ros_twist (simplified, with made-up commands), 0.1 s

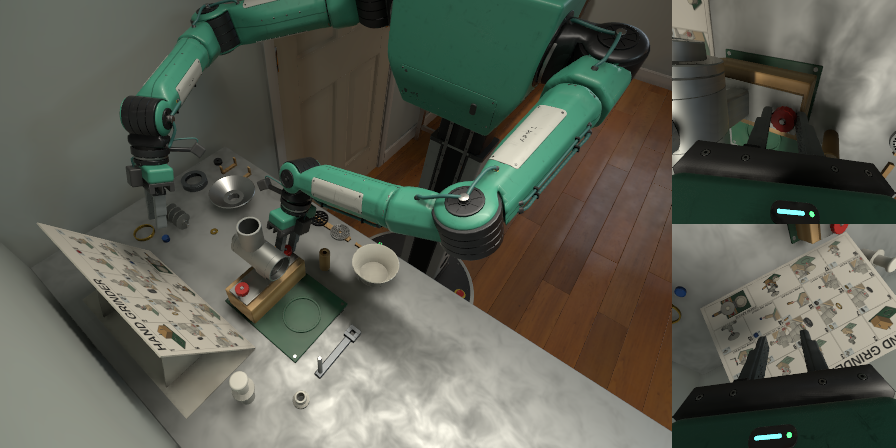R 721 -325 244, 40 22 -89, 15 94 30, 41. L 540 -141 101, 35 0 -94, -94 5 -35, 31. Base. Camera 891 289 864, -50 -39 -77, -63 77 2

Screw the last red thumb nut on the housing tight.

right_twist: {linear: {x: 0.000, y: 0.000, z: 0.000}, angular: {x: 0.00, y: 0.00, z: 0.00}}
right_gripper: {position: 0.041}
left_twist: {linear: {x: 0.007, y: 0.003, z: 0.000}, angular: {x: 0.74, y: 0.01, z: -1.92}}
left_gripper: {position: 0.022}
cmd_vel: {linear: {x: 0.000, y: 0.000}, angular: {z: 0.00}}
